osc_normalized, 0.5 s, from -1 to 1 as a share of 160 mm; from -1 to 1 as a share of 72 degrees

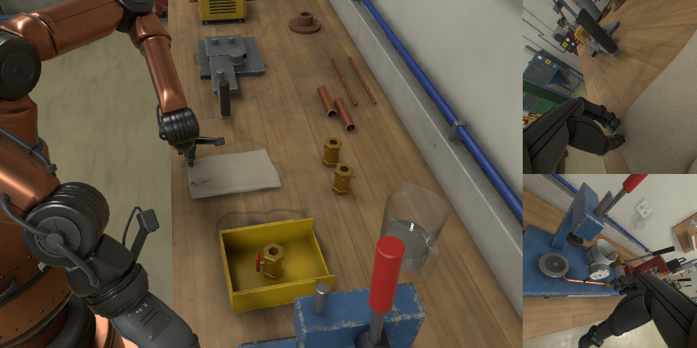R 613 2 277, 0 0 -100, 100 0 0, 81, tips 13 -10 103, 18 89 104, 3 90 105, -11 90 102. L 159 482 13, 1 1 -100, 75 -66 1, 11, tips 13 -27 104, 20 -52 106, 5 -49 105, -8 -34 56. Camera 844 -148 827, -43 59 -69, 80 59 1

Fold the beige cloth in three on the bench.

[0.000, 0.000, 0.000, 0.000, 0.000, 0.000, -1.00, 0.000, 0.000, 0.000, 0.000, 0.000, 0.000, 0.000, 0.000, 0.000, 0.000, 0.000, 0.000, 0.027, -0.023, 0.002, 0.000, 0.000, 0.000, 1.00, 0.001, -0.036, 0.000, -0.001, 0.046, -0.010, 0.000, 0.053, -0.004, 0.000, 0.000, 0.000]
